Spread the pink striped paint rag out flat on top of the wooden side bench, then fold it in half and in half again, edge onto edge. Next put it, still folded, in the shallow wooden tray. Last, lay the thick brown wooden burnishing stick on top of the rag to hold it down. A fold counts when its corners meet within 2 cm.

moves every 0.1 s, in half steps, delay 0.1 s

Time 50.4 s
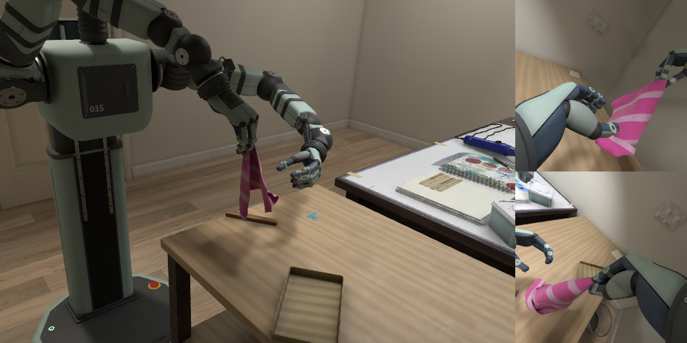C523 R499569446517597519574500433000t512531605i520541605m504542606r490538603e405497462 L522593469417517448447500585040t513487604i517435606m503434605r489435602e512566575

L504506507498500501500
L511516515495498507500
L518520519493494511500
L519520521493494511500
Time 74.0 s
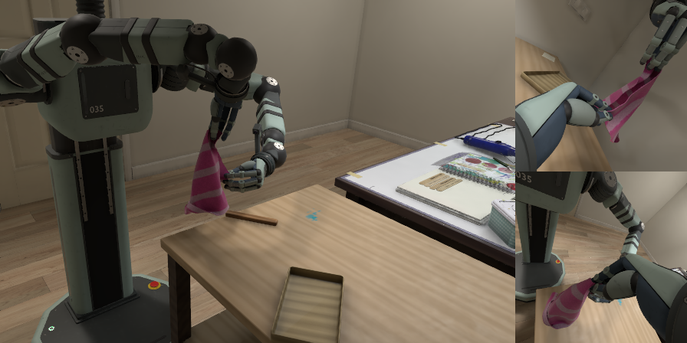C523 R481568457474597502512501599000t510533605i520540605m504543607r490538603e422524452 L488597467411503454454500589000t512466605i518458605m503463605r489462602e509571578

hold
hold
R490502499496514500500 L498496504504502495500
R485504497491530501500 L499494505510504490500
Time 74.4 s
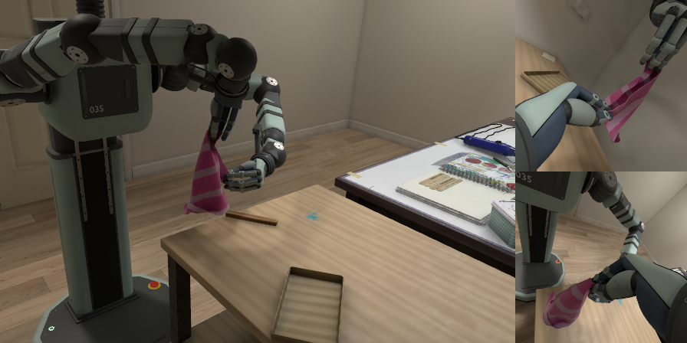C523 R481568457474597502513501599000t510533605i520540605m504543607r490538603e422524452 L488597467411503454454500589000t512466605i518458605m503463605r489462602e509571578

R479504496489536502500 L499492505512504489500
R479506496488536503500 L496492505512502489500
R484506496488538503500 L499492505512502489500
R485506495488538503500 L499492505514504488500
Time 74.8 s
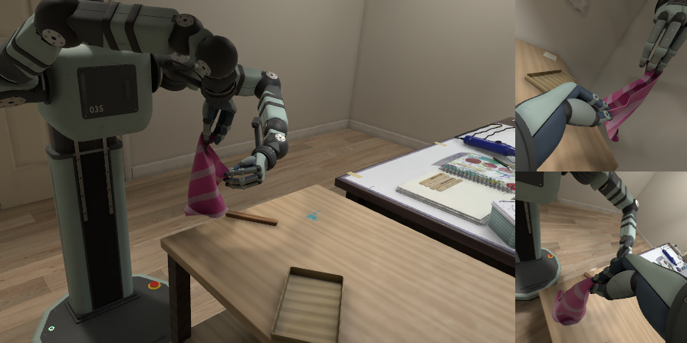C523 R478570456473596501537510592000t510533605i520539605m504543607r490538603e414516447 L488596469411514457456496590000t512466605i518458605m503463605r489462602e510567579

R485506495489536502500 L499492505514504488500
R484504496489536502500 L499492505512504489500
R484504496488536503500 L499492505512504489500
R484506496489536504500 L498492504512504489500
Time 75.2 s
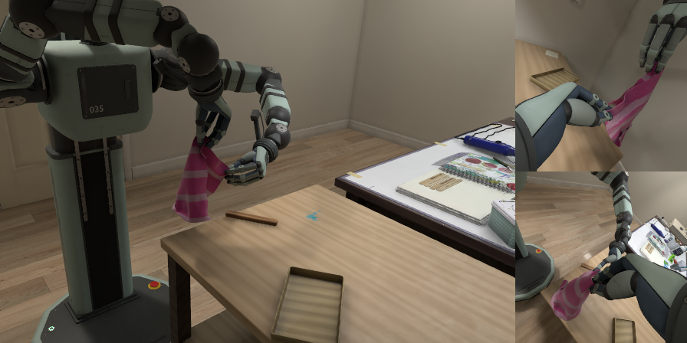C523 R475571455472596501561517578000t510533605i520539605m504543607r490538603e407512442 L488595470411526461458491590000t512466605i518458605m503463605r489462602e510564580

R484508496490536503500 L499492505512502489500
R483508494489536502500 L499490505512502489500
R481508495488536503500e477500481 L497488506514504488500
R481510495488536503500 L497488506514504488500
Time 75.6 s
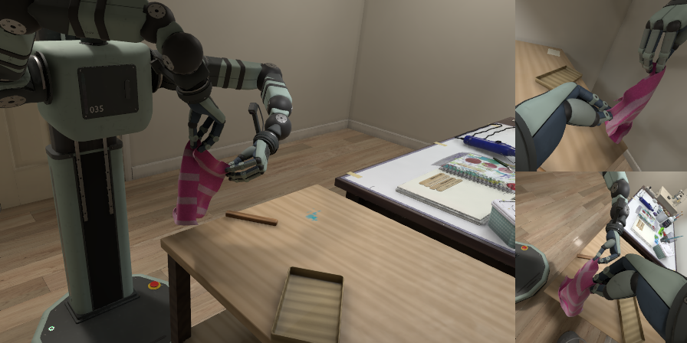C523 R472573453470595501578524557000t510533605i520539605m504543607r490538603e400510437 L488594471413536466459487590000t512466605i518458605m503463605r489462602e511561580

R481512495488536503500 L499488505512504489500
R481512495488536503500 L499488505512504489500
R483510494489536502500 L496488505512504489500
R484510496489534502500 L496488505512504489500
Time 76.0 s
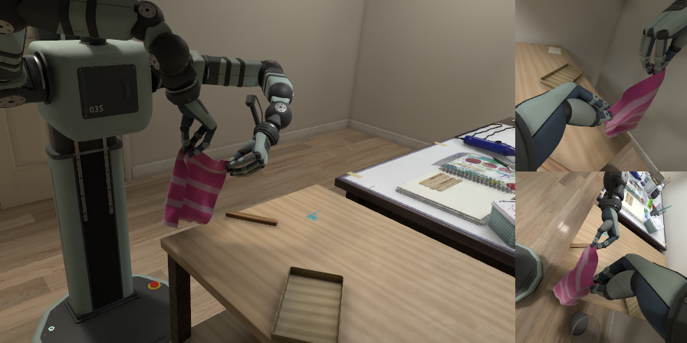C523 R469575452468595501590530532000t510533605i520539605m504543607r490538603e396510434 L489592473416546472460482590000t512466605i518458605m503463605r489462602e511558579

R484512496489536504500 L496488505512504489500
R485512497489536504500 L496486505512502489500
R485512497488536503500 L498488504512502489500
R484510496488536503500 L497488502514504488500
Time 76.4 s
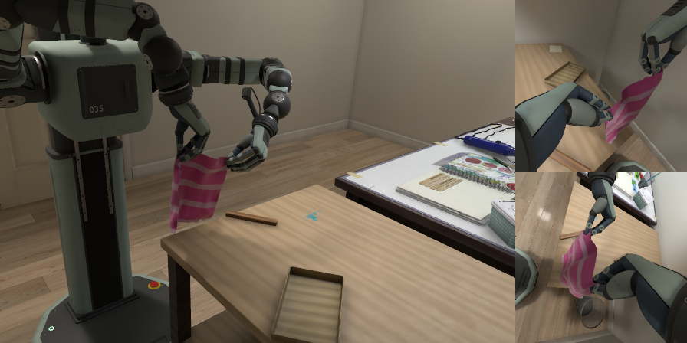C523 R466578451466594502594534505000t510533605i520539605m504543607r490538603e394508435 L488590474420555478460478589000t512466605i518458605m503463605r489462602e512556577

R485510495488536503500 L494488501514504488500
R486512496488536503500 L495486503512504489500
R485514497488536503500 L495486503512504489500
R486512499488536503500 L495486503512502489500
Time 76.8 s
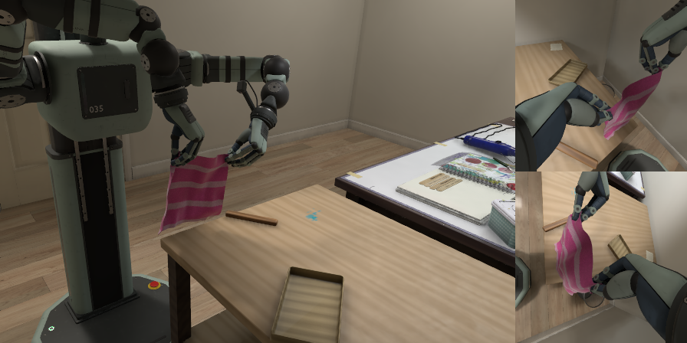C523 R464581450465594503591534477000t509533605i520539604m504543607r490538603e395507437 L488588475424564485460473588000t512466605i518458605m503463605r489462602e514553573

R486512499489536502500e520504511 L492488502512502489500
R486514499489536502500e522502515 L490490503512504489500e506492471
R483514503489536504500e522490529 L489492504514504488500
R480514509489534504500e521486536 L485498511512504489500
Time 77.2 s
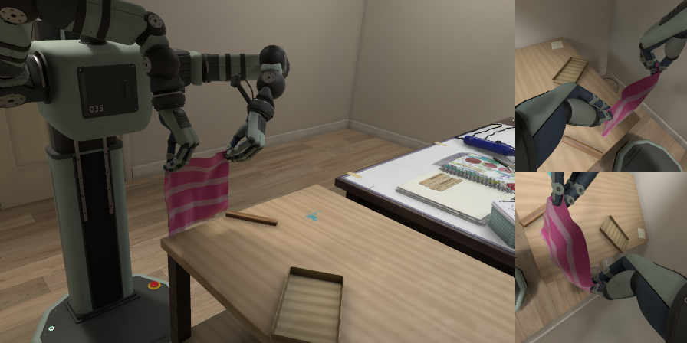C523 R461584450465594505581533451000t509533605i520539604m504543607r490538603e399506440 L487586475430571493459469586000t512466605i518458605m503463605r489462602e515551568

R468522521490526503500e514494524 L473504525508502491500
R456532535494518501500e507492517 L460514539506502494500
R445540548e503490517 L448530551
R441550557 L443544556
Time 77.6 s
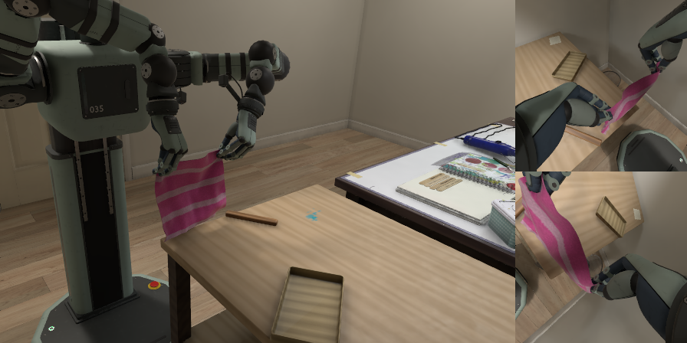C523 R454589455464593505570531436000t509533605i520539604m504543607r490538603e401504446 L482589481434575498459466585000t512466605i518458605m503463605r489462602e515550568

R452566549 L452564549
R468574532 L468574532
R483572514 L483572514502500499500
R493556504 L493556504
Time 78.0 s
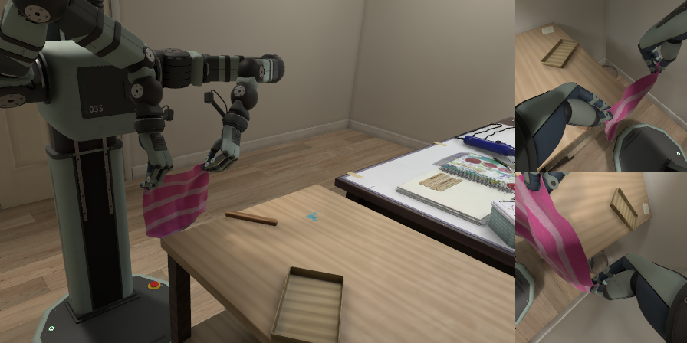C523 R446604464464593505570531436000t509533605i520539604m504543607r490538603e406506447 L473603491434575498459466585000t512466605i518458605m503463605r489462602e512553577

R497530502 L498530501
L497508502
R497498502 L497498502
hold
